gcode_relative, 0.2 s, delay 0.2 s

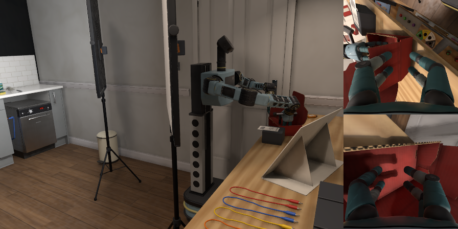R 477 25 866, -28 56 -78, -36 69 63, 43, tips 19 -46 132, 19 14 131, -19 14 131, -19 -45 132. L 393 142 911, 33 -62 -71, -34 63 -70, 35, tips 18 26 131, 19 -26 131, -19 -25 131, -19 25 131. Base. Camera 742 -1769 1392, -52 82 -25, 85 53 -4

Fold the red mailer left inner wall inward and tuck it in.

T1 G91 G1 X0.0 Y0.0 Z0.0 A0.0 B0.0 C0.0 S49.9
T2 G91 G1 X4.1 Y-10.3 Z0.7 A2.9 B1.7 C0.1 S35.4
